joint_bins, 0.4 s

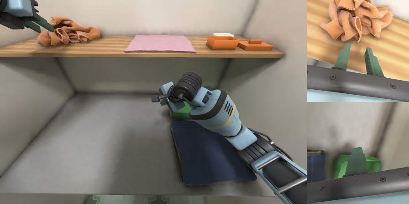R joints 79 19 -44 107 -142 95 -66, 583 -71 965, 53 25 -81, 68 44 59, 0. L joints 149 54 -94 93 -107 71 46, 644 337 1265, 82 4 -57, 5 -100 1, 32. Torso joints 411. Base. Head -3 42. Camera 195 -4 1324, 74 -4 -67, -5 -100 0

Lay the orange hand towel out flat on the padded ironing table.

128 128 128 128 128 128 128 0 121 127 127 126 123 121 129 73 128 128 128 128 128 128
